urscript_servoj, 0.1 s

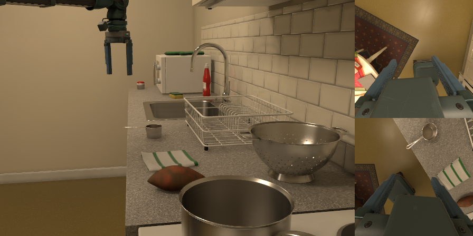R joints 51 117 117 0 -90 -13, 454 -662 266, 0 0 -100, -62 -79 0, 80. L joints 0 203 139 0 -90 0, 794 169 266, 0 0 -100, 0 -100 0, 80. Torso joints 925. Camera -757 -702 361, 97 -13 -22, -14 -99 -1
servoj([0.8865, 0.117, 0.117, 0.0049, -1.5703, -0.2203]) # right
rq_move(0) # right
servoj([-0.0008, 0.203, 0.139, -0.0007, -1.5684, 0.0007]) # left
rq_move(0) # left
set_torso([0.925])

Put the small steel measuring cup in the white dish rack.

servoj([0.8992, 0.144, 0.144, -0.0032, -1.5663, 0.1334]) # right
